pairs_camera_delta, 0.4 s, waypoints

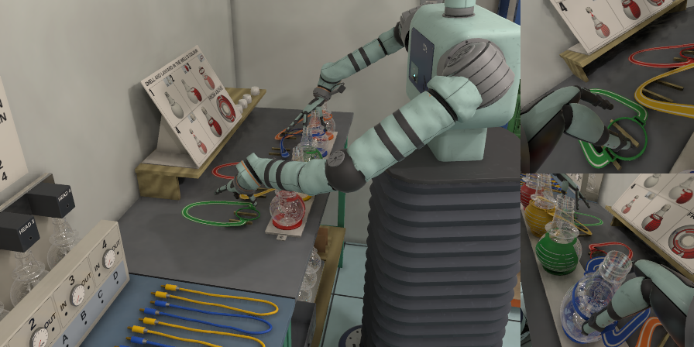R 187 -149 1769, 17 98 13, -96 20 -22, 81, tips 12 0 106, 23 81 107, 4 132 82. L -44 78 1442, 27 64 72, 84 22 -51, 79, tips 17 -10 107, 22 -74 108, 4 -129 85. Base. Camera 1596, -5 -88 -47

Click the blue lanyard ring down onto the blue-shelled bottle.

R: position x=+0 y=-3 z=-1 rotation rx=+0.0 ry=+0.1 rz=+0.0 grip=-2 thumb thumb_x=+0 thumb_y=+11 thumb_z=+2 index index_x=-2 index_y=-4 index_z=+1 middle middle_x=+0 middle_y=+0 middle_z=+0 | L: position x=-1 y=+0 z=+1 grip=-1 thumb thumb_x=+0 thumb_y=+0 thumb_z=+0 index index_x=+0 index_y=+0 index_z=+0 | base forward=+0 left=+0 turn_left=+0.0
